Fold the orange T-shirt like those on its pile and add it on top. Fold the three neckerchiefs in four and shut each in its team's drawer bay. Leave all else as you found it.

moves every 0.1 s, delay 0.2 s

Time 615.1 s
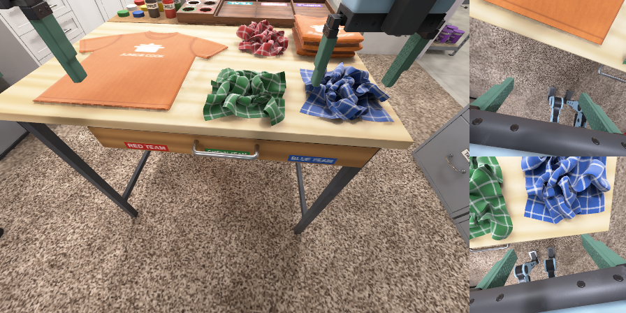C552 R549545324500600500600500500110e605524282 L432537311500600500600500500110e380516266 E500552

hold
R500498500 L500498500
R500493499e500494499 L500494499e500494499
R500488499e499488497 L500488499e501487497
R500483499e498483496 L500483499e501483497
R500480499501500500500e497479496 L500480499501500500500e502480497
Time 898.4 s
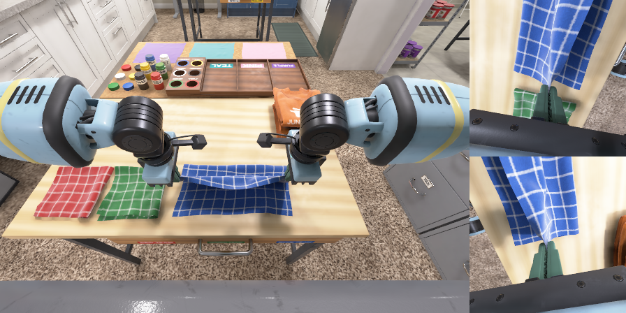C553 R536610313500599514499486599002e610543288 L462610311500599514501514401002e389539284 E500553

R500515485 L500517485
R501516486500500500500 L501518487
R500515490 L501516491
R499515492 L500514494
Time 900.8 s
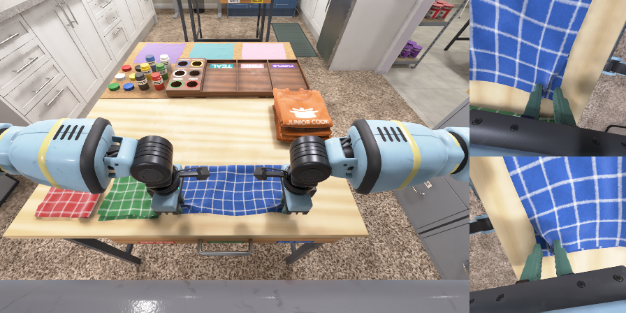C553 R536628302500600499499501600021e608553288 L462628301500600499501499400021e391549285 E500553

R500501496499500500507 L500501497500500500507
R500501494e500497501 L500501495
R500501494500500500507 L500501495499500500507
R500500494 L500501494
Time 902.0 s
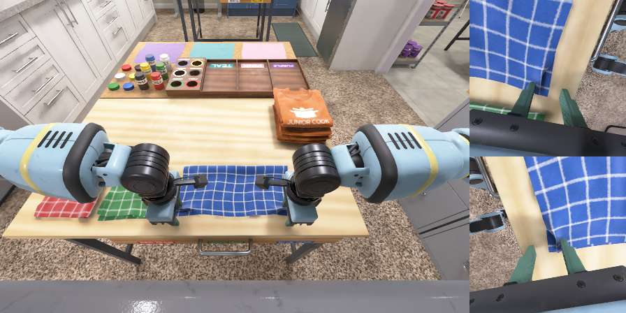C553 R536626296500600500499500600042e610551287 L462626295500600500501500400042e389548284 E500553

R500487493500501500500 L500486492
R500487496500506500500 L502486497500504500500
R500488500500511500500 L504486502500509500500
R501488502500513500500 L506487507499511500500
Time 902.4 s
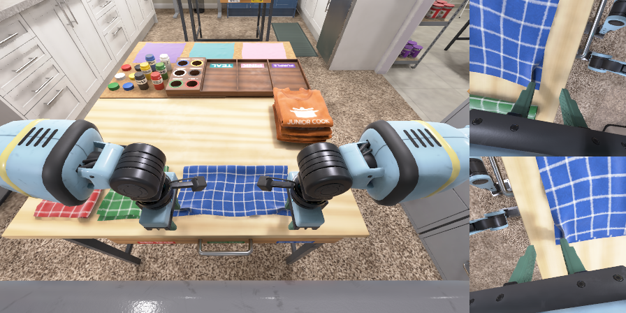C553 R536619292500600500500500600042e612548287 L462619291500600501500501400042e388544283 E500553

R502487504499514500504 L509487514500511500500
R502486507499514500500 L512487519500510500500
R502487508500513500500 L513488521500510500500
R501492505500508500500e500493500 L508492514500506500500
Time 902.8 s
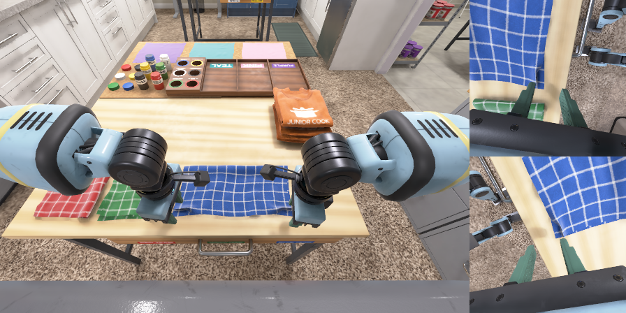C553 R537613293500600500521500598046e613545286 L465613295500600500484500401042e392541286 E500553

hold
hold
hold
hold
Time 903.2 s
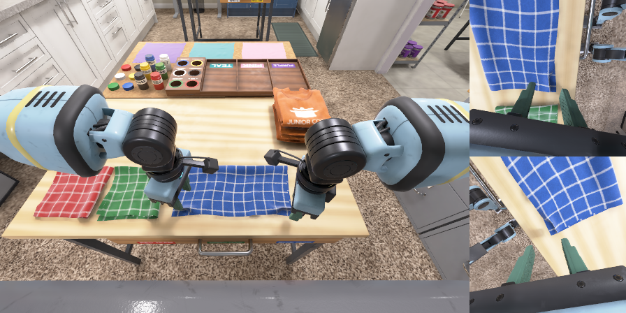C553 R537610295500600500530500595046e613544286 L468611300500600500477500403042e394540287 E500553

hold
B503499500
B510496501
B515494502
B512495501
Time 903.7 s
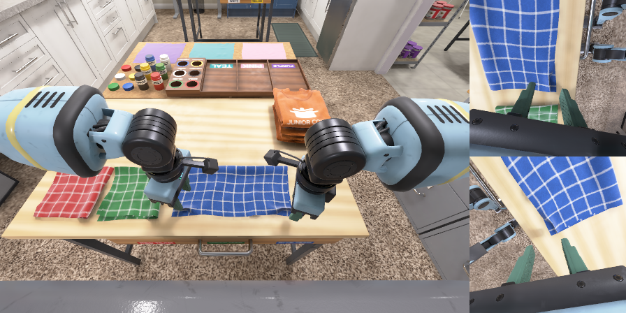C553 R537610295500600500530500595046e613544287 L468611300500600500477501403042e394540288 E500553

hold
hold
hold
hold
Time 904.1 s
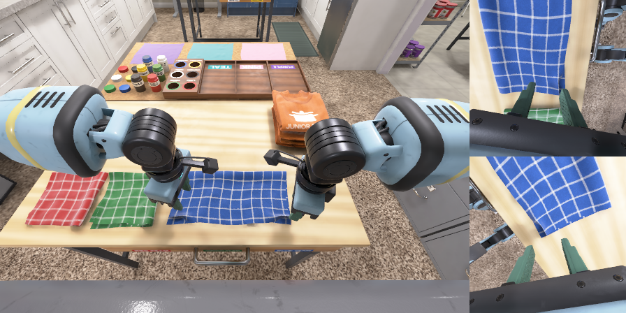C553 R537611295500600500530500595046e613544286 L468611300500600500477500403042e394540287 E500553

L501501502
hold
hold
hold
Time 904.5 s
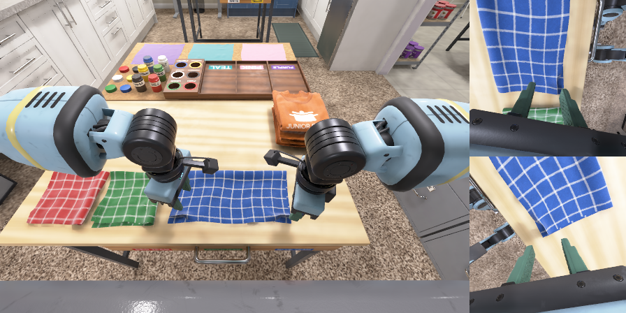C553 R537611295500600500530500595046e613544286 L468611300500600500477500403042e394540287 E500553

hold
R500501501500507500500 L513500514500507500500
R499502501500514500503 L525500527500514500500
R499504501500517501500 L529501531500516500500
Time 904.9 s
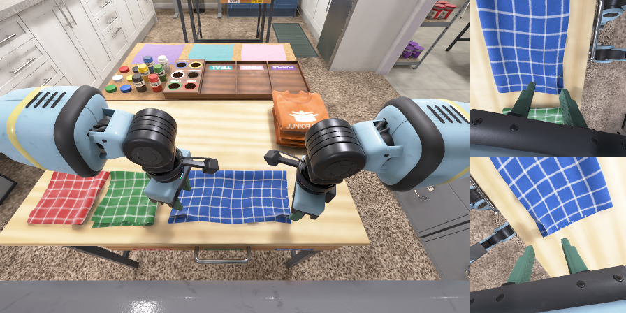C553 R537611295500600500534500594046e613544286 L470611303500600500473500404042e396540289 E500553

R499504501500517501500 L528501529500517500500
R498503501500517500500 L527501526500517500500
R498503501500517500503 L528501524501517500500
R498504501500517501500 L529502521501516500500e531500509
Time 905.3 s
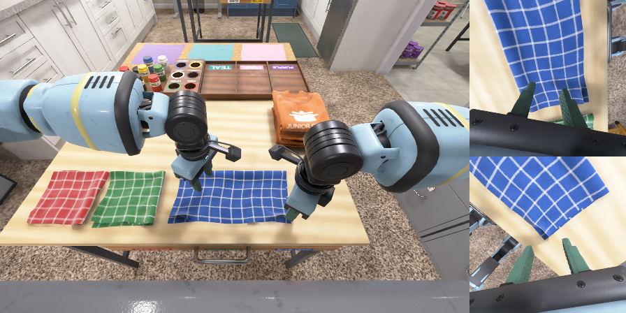C553 R536612295499600500557500582049e612546286 L483611315500600499450499414042e410541295 E500553

R499505501500517501500 L529502519500516500504e532501508
R499505501500516501500 L528502515500517499500e530503506
R498505501500516501500 L528503509501517499497
R498504501500516500500 L530502506501517500500
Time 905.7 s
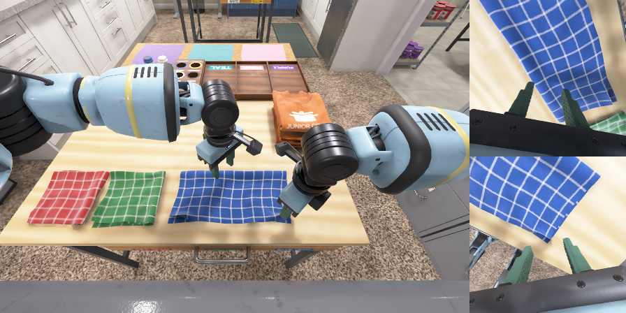C553 R535614296498600500576501565052e612548286 L495612324500600499429499429046e424543299 E500553

R499505500499516501505 L533504504500517500500
R499505501499516501500e500502500 L537506504500518500500
R498505501499516501500 L539508504501518500500
R497505501500516501497 L539509503501518499500
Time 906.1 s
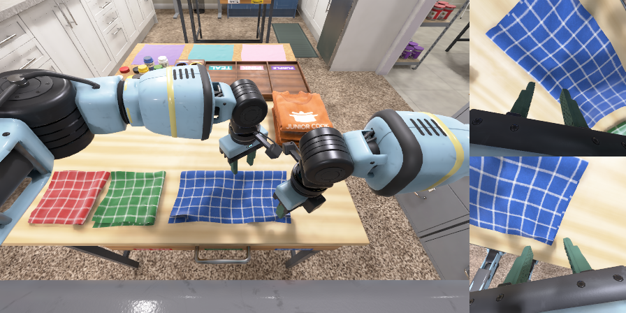C553 R535617296497600500590503544057e612550286 L510614326500600499413499450043e439546300 E500553

R497506501500516501500 L537509502500518499500e539506495
R498507502499516501500 L534509502500518500500
R499507501499515501500 L529509503501518500500
R499508501500515501500 L521511502501518500500
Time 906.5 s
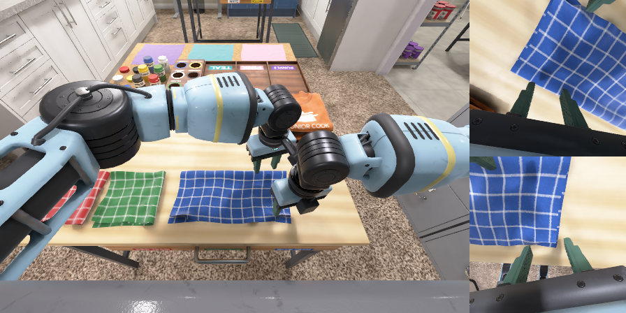C553 R534619297496600500598504521054e611552286 L526618327500600499403500476043e456549298 E500553

R499509501500515501500 L513512501501517499500
R500512501500509501500 L506515501500510499500
R500514501500503500500e499504500 L502516501500503500500
R501514500 L501515500
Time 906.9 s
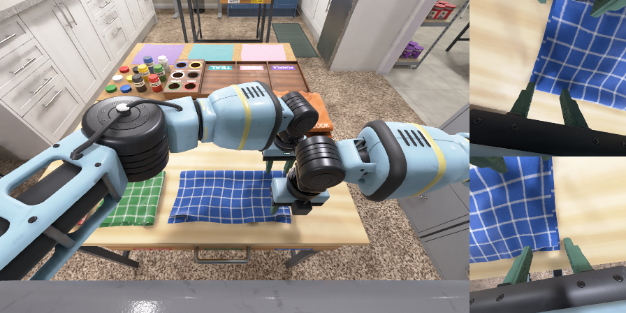C553 R534623297495600500600505501054e612556285 L533624328500600499400500499043e465553295 E500553

R500512499500500500495 L500512499501500500496
R499508499 L500507499
R499503499500500501495 L499503500500500500493
R498502499
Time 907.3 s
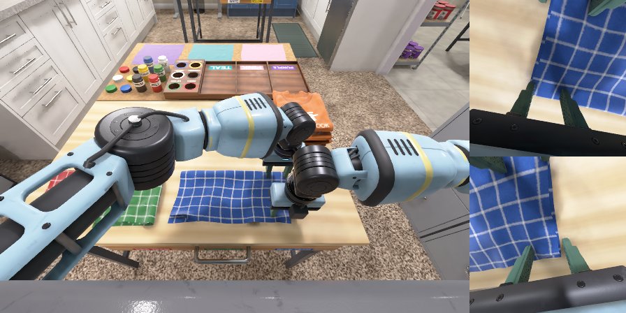C553 R534628297495600500600505500049e611558286 L533628328500600500400500499043e465556295 E500553

R496502499500499502495 L499503499499500500490
R495502499 L498503499
R494502500500500503494 L497503499500499501495
R494502500 L496503500
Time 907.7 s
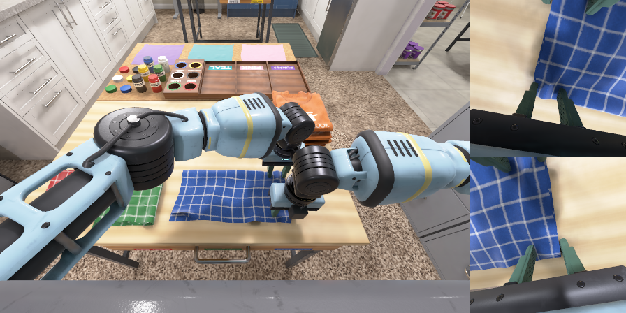C553 R533628297494600500600506501042e611558286 L533628328501600500400501500033e465556295 E500553

R494502501500500503493 L496504500500500500496
R494502501 L496504500
R494502501500500503495 L495504500499500501496
R493502501 L495504501
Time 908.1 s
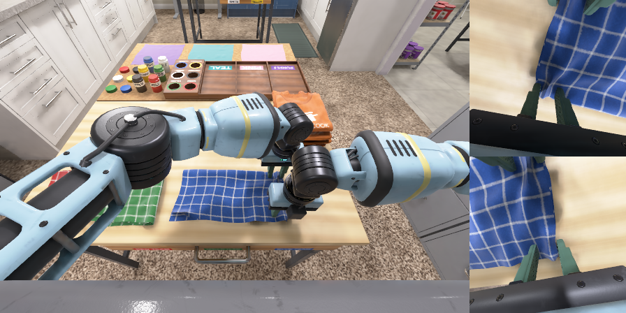C553 R532628297493600500600507501032e611558286 L532628328501600500400501499025e464556295 E500553

R494503501500500503493 L495504501500500501495
R494503501 L495504500
R495503501500500502493 L496504500500499500496
R494503501500500503500 L496504500
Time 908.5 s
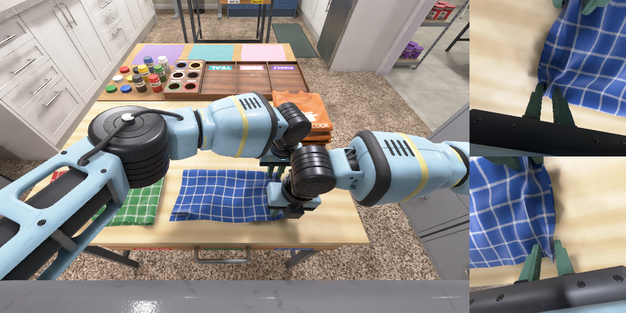C553 R530628297491600500600509501023e610559286 L531628328500600500400500500017e463556296 E500553

R496503500500500503494 L496504500499500501495
R495503500500499503500 L496504500
R496503500500499503496 L496504500500500500497
R495503500500500503500 L496504501
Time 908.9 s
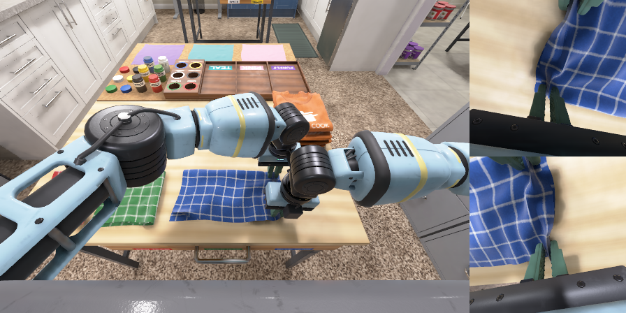C553 R529628297488599500599512501012e610559286 L530628328500600500400500499009e462556296 E500553

R496502501 L496503501
R495503500500500502500 L496504501
R496503500500500503495 L496504501
hold
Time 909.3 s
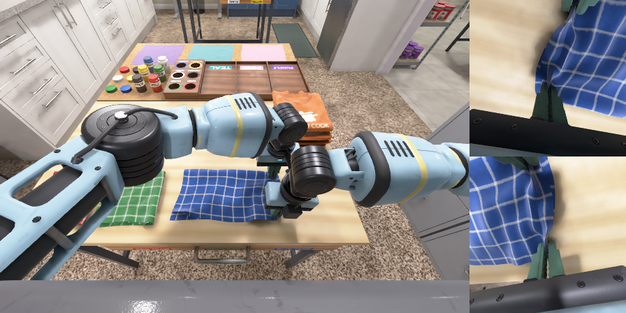C553 R528628297486599500599514501007e610560286 L529628328501600500400501499004e460556296 E500553

R498503500
hold
hold
R493494500500500498500 L493495501
R487484500500500495500 L488485501e488487505
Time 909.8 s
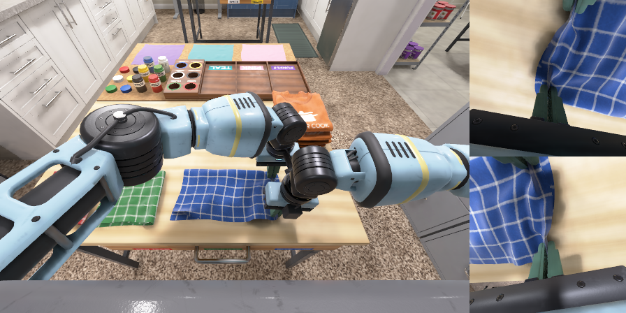C553 R528628297485599500599515501003e611560285 L529628328501600500400501499004e460556296 E500553

R485475500500500493500 L486477502500500501495e485481506
R485473499500500492500e474482519 L486474500
R487475499500500492500 L487476500
R490479501500500493500 L490478502
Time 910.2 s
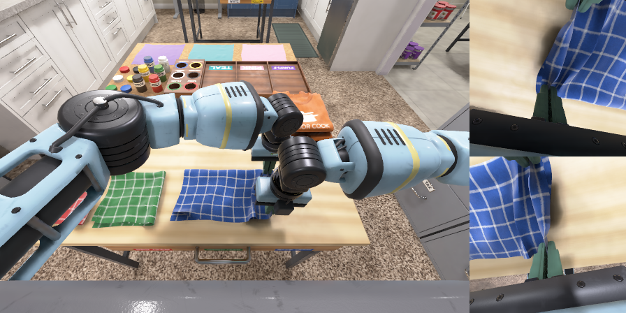C553 R523620297492600500600508500003e605556289 L524621328500600500400500499002e456551298 E500553

R494489500 L494489501
R498496500
L500500500
hold
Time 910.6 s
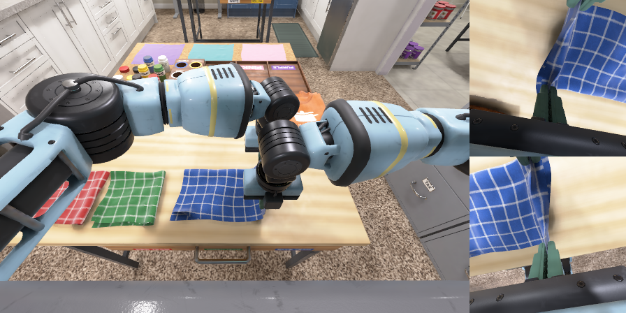C553 R519613297500600500600500500003e596550295 L520614328500600500400500499002e450546299 E500553

L500500500
R493495500 L493496500
R479486500 L480487499
R468482500 L470483498
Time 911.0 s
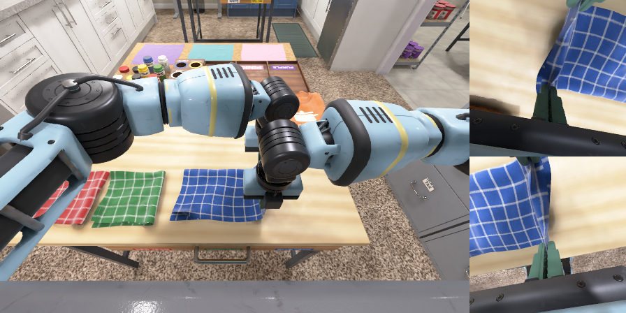C553 R519613297500600500600500500003e596550295 L520613328500600500400500499002e450546299 E500553

R465484500 L467485498
R468489500e468492509 L468490498e468490500
R470493500 L469493499e470491499
R469499500 L469498500e470496497
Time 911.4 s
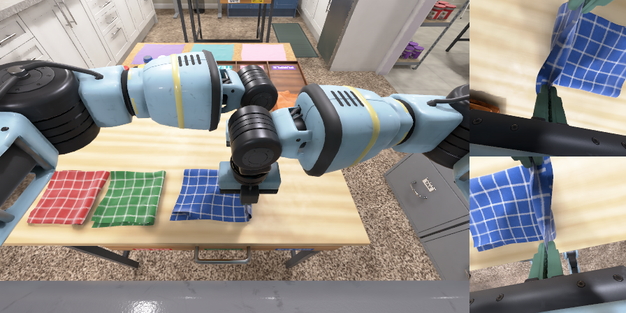C553 R504605297500600500600500500003e581547300 L506606327500600500400500499002e435540300 E500553

R466504500 L468503501e471500496
R465509500 L468509502e472503495
R465512499 L468514500e471506494
R467513499 L470514499e473506494
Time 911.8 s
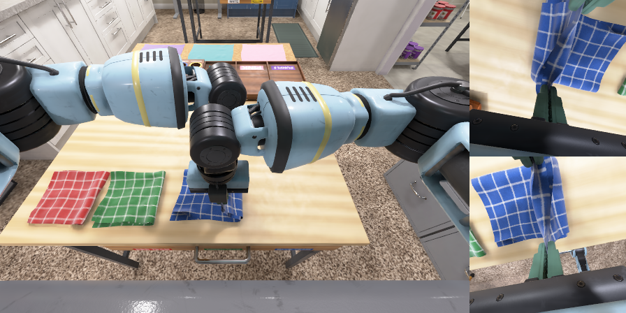C553 R491606297500600500600500501003e570547301 L494607327500600500400500499002e425540299 E500553

R470515500 L473514498e477506494
R475514501 L478512499e482505494
R481513501 L482512501e486505495
R485513500 L485513501e488506496
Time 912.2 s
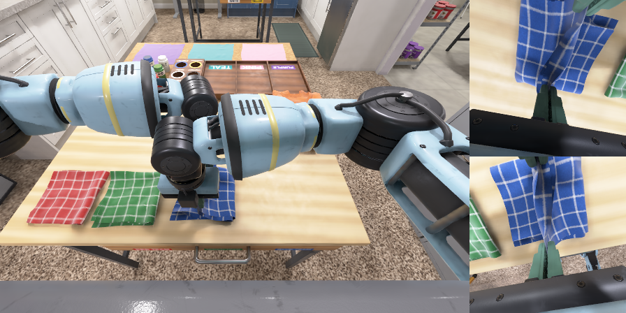C553 R476613297500600500600500500003e553551300 L480614327500600500400500499002e411543296 E500553

R487513499 L487514500e490506496
R488513499 L489513500
R490514500 L490513500
R494515501 L493514499
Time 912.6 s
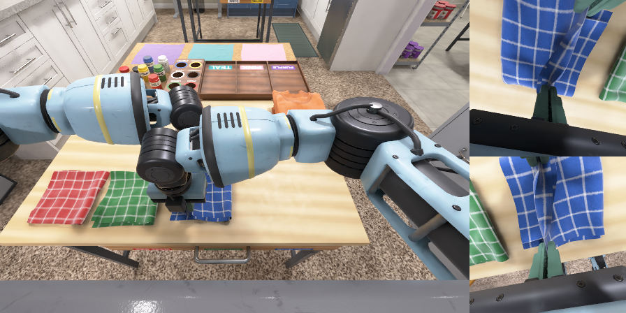C553 R470619296500600500600500501003e547555299 L474620327500600500400500500002e407546294 E500553

R496514500 L496513500
R498510499 L498510501
R499505499 L499505500
hold
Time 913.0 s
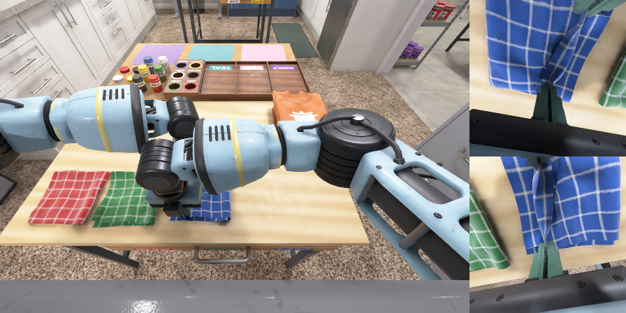C553 R468625296500600500600500501003e544558297 L472625327500600500400500499002e406549293 E500553

hold
hold
R499499502500500500514 L500500503500500500515
R498498503500500500521 L500498506500500500522
R498496503 L500497505
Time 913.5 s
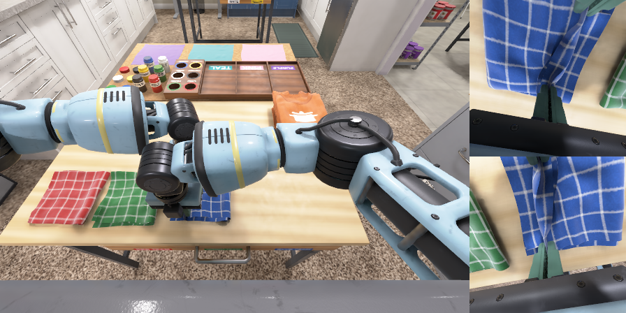C553 R468625297500600500600500501003e544558297 L472625327500600500400500499006e406549293 E500553

R499495503 L501495502
R501493501 L502493500
R503491500 L503491499
R505488501 L505488499
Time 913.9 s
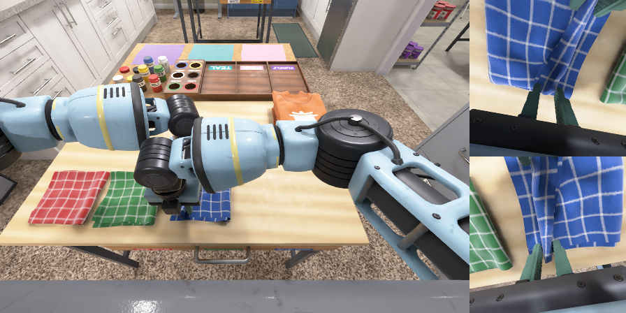C553 R467623297500600500600500501024e544557297 L472623329500600500400500499024e406548294 E500553

R505487501 L506487499
R504491500 L504492500
R501497500
hold
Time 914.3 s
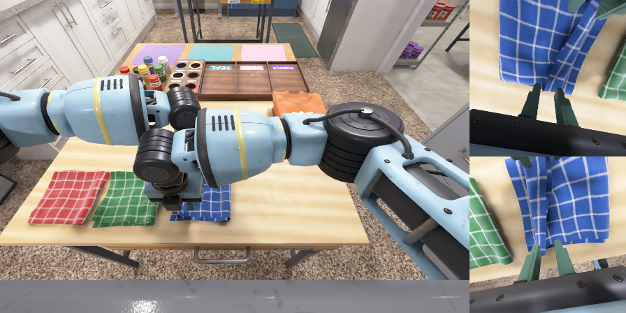C553 R469618298500600500600500501024e546555298 L474619328500600500400500499024e407546294 E500553

hold
hold
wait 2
R502500500500500500494 L501500500500500500494
R509501500 L508500499
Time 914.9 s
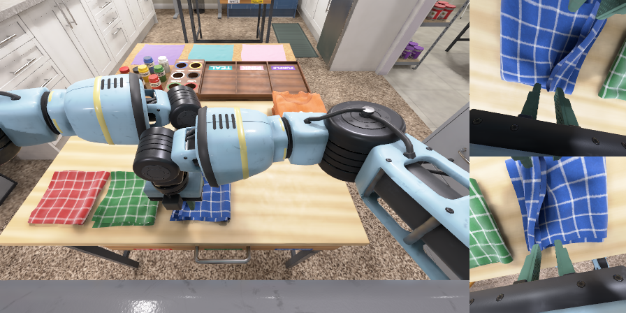C553 R469618298500600500600500501024e546555298 L474619328500600500400500499024e407546294 E500553

R516502500500500500491 L515501498500500500490e513498505
R519504499500500501500 L517503498
R516505499500500501496 L514504499500500501496
R510506499 L510505499
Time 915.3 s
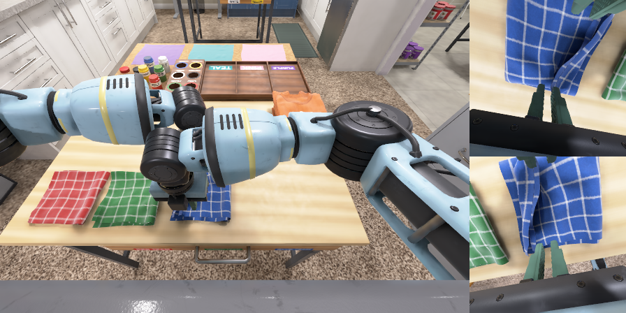C553 R474619298500600500600500501012e552556299 L478619328500600500400500499012e411546296 E500553

R505508499 L506507500500500501500
R502512500 L503512500
R501515500500500501500e501505500 L501517500
R500516500 L500518501
